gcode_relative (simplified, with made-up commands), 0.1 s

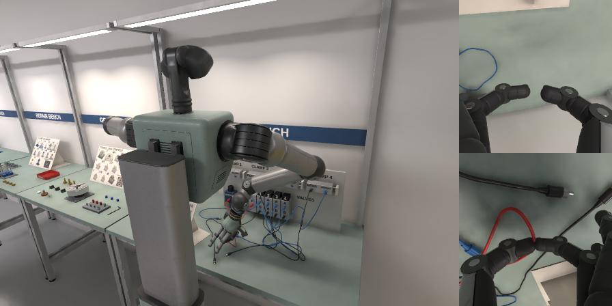R 260 -7 30, -11 30 -95, -94 28 19, 0, tips 0 -9 130, 23 78 145, 0 5 132, -23 82 144. L 460 432 201, 7 -2 -100, 33 94 0, 11, tips 0 15 129, 23 -103 129, 0 -14 130, -23 -103 129. Base. Camera -587 -534 793, 83 47 -31, 48 -87 -5

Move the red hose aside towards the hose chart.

T1 G91 G1 X-2.1 Y14.4 Z-1.4 A-0.2 B0.5 C0.5 S0.0
T1 M100 (thumb) 0.0 0.9 0.1
T2 G91 G1 X0.0 Y0.0 Z0.0 A0.0 B0.0 C0.0 S11.8
